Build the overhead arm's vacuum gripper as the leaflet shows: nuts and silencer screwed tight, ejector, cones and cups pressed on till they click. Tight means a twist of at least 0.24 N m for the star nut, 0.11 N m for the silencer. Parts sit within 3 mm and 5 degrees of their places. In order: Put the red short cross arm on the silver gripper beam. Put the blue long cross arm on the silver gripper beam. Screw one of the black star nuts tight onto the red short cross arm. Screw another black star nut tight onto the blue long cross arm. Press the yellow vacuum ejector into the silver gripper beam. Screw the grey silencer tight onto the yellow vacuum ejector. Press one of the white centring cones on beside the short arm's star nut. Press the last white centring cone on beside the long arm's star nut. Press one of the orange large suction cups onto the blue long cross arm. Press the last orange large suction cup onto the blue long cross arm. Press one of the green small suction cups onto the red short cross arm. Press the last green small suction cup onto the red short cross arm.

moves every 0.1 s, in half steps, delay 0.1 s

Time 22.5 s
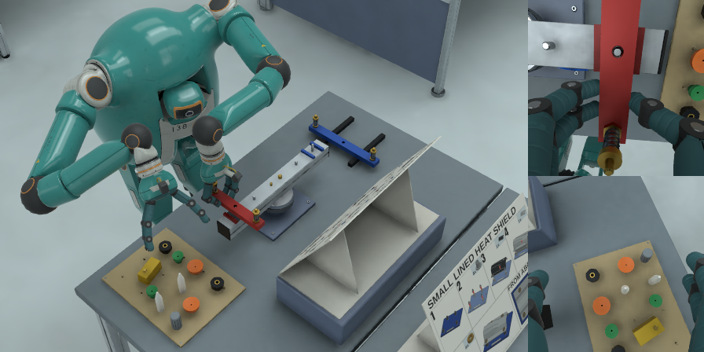C546 R434831523534577446415500447126t500425646i512574647m488574647e351825548 L457851567508600497434503425021t500518644i512480646m488480645e493802632

L500498500
hold
L500500500
L500504500
L500508502
L500508502
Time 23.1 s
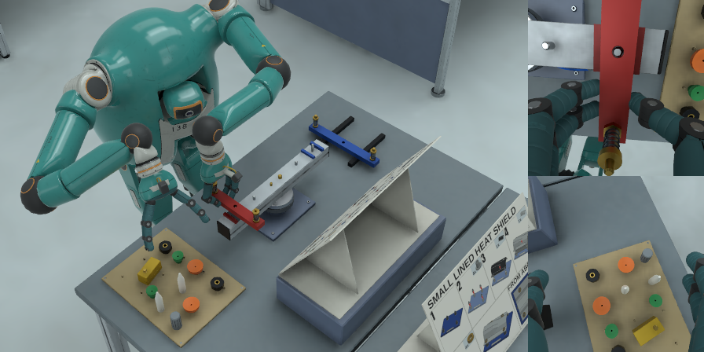C546 R434831523534577445415500447126t500425646i512574647m488574647e351825548 L457852567508600497434503425021t500518644i512480646m488480645e493803632

L498504500
L498500498
L500500498
hold
L502502500
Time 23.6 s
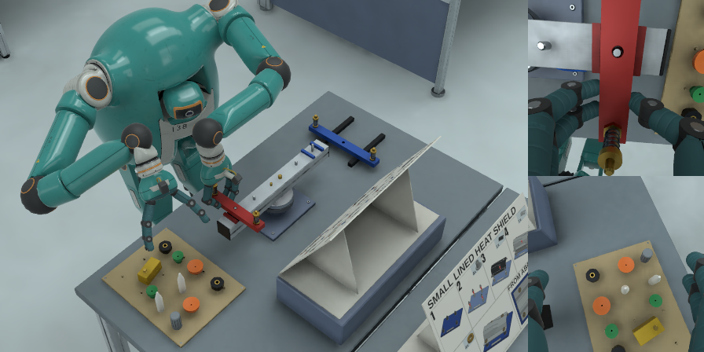C546 R434831523534577445415500447126t500425646i512574647m488574647e351825548 L457853567508600497434503425021t500518644i512480646m488480645e493803632

L502502502
L502504502
L500504500
L498506498
L498508498
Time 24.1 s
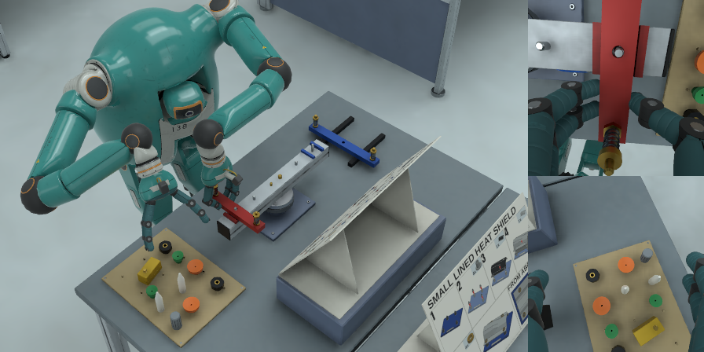C546 R434831523534577446415500447126t500425646i512574647m488574647e351825548 L457855567508600497434503425021t500518644i512480646m488480645e493804632

L500506500t500468483i500531484
L500502500
hold
hold
L500500500500500500500t500482493i500516494m500515495
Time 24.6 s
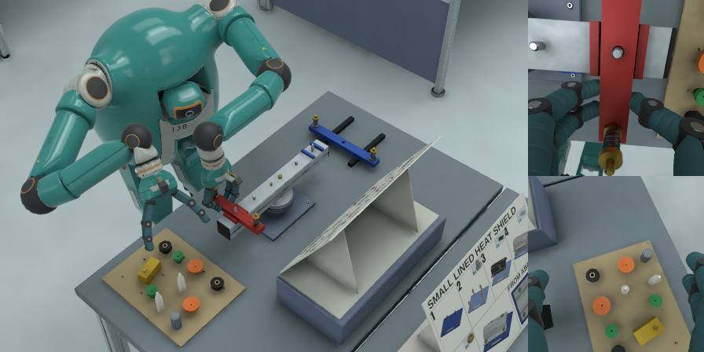C546 R434831523534577445415500447126t500425646i512574647m488574647e351825548 L457856567508600497434503425021t500519644i512480646m488480645e493805632

Lt500499500i500501500m500501500
Lt500501500i500499500m500499500
Lt500502500i500497500m500497500
Lt500503500i500497500m500497500
Lt500506500i500494500m500495500
Lt500507500m500495500
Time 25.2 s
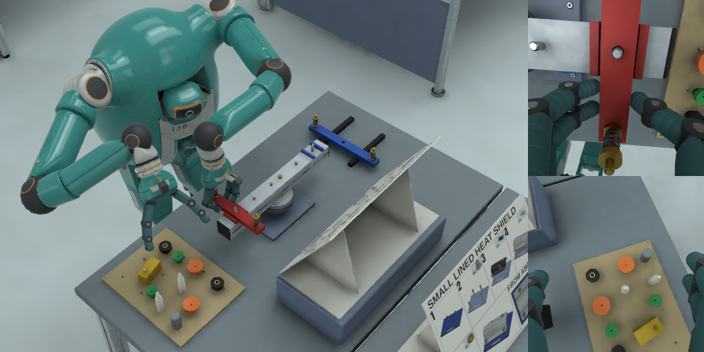C546 R434831523534577446415500447126t500425646i512574647m488574647e351825548 L457856567508600497434503425028t500522645i512477647m488477646e493805632

hold
Lt500503501m500498501
hold
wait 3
L500482500t500505500i500495500m500495500
L502462502
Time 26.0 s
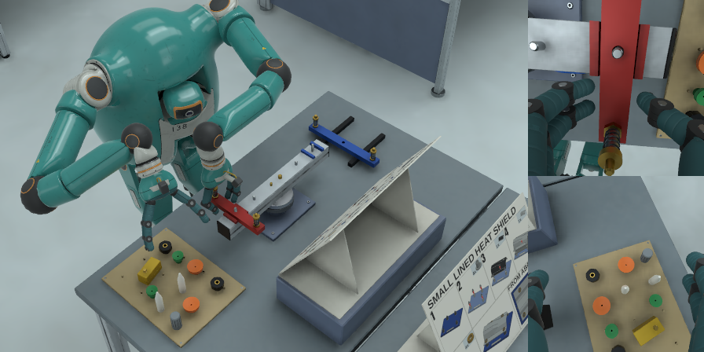C546 R434831523534577446415500447126t500425646i512574647m488574647e351825548 L457856567508600497434503425040t500529646i512472647m488472647e493804632

L514444516494500499500
L527442534486502500500
L547458553476502499500
L559482569470500496500
L564502576468500495500
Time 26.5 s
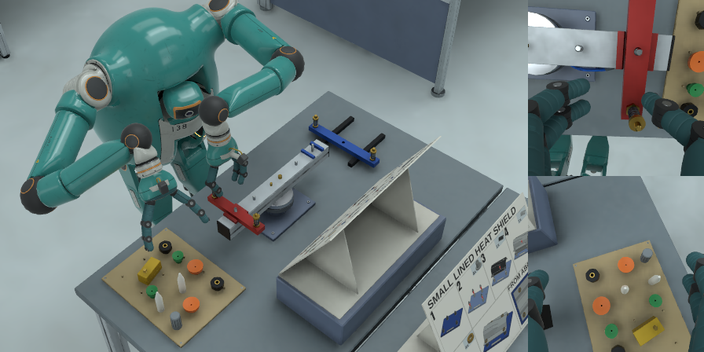C546 R434831523534577446415500447126t500425646i512574647m488574647e350825548 L465843576510598483433494426049t500534646i512467647m488467647e511800644

L565512580469502491500
L565516582469502489500e580526601
L563516580471500488500
L563518580480498487500
L564514578488498488500
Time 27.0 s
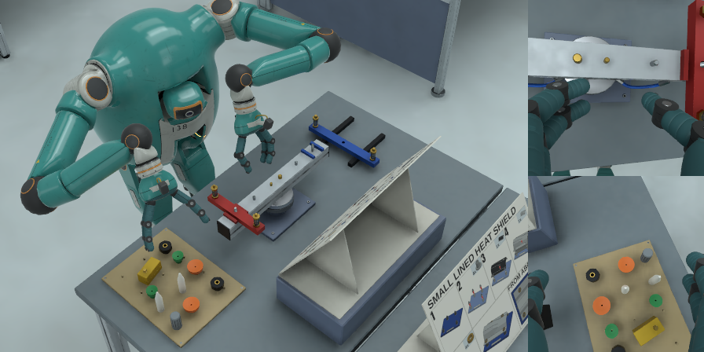C546 R434831523534577446415500447126t500425646i512574647m488574647e351825548 L483847597518587455432478430049t500534646i512467647m488467647e532805673

L564516576497498490500
L566516576505498491500
L568516576511498494500
L566516576515498496500
L564518574518498499500
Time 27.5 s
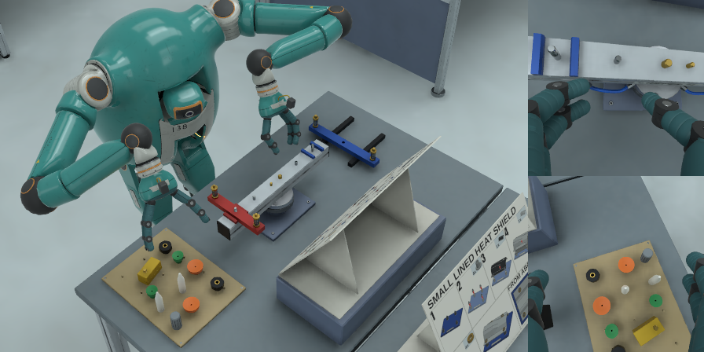C546 R434831523534577446415500447126t500425646i512574647m488574647e351825548 L502851619526586456431485429049t500534646i512467647m488467647e539804701

L566522574522498501500e497476591
L566526572527498508500e492474584
L565528570530498516500
L565530570529498520500
L565530570529500522500
